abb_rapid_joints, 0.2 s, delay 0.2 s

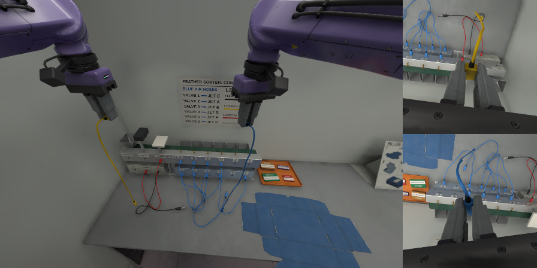R joints 162 17 41 82 12 -113 59, 461 -126 581, 3 1 -100, -24 97 0, 13. L joints 168 23 22 80 13 -117 48, 479 273 591, 3 0 -100, 11 99 1, 17. Torso joints 838. Base. Head 0 38. Camera 136 1 787, 79 0 -62, 0 -100 0
T_ROB_R: MoveAbsJ [162.3,17.0,41.1,82.2,12.2,-113.1,59.0], vmax, fine, tool0;
T_ROB_R: g_MoveTo 12.8;
T_ROB_L: MoveAbsJ [168.5,22.8,21.7,79.8,12.9,-116.5,48.0], vmax, fine, tool0;
T_ROB_L: g_MoveTo 17.0;
Set_torso [838.1];
Set_base [0.0,0.0,0.0];
Set_head [0.0,38.1];

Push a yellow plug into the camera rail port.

T_ROB_R: MoveAbsJ [162.3,16.9,41.1,82.2,12.2,-113.1,59.0], vmax, fine, tool0;
T_ROB_R: g_MoveTo 0.3;
T_ROB_L: g_MoveTo 0.3;
Set_base [-0.2,0.0,-0.1];
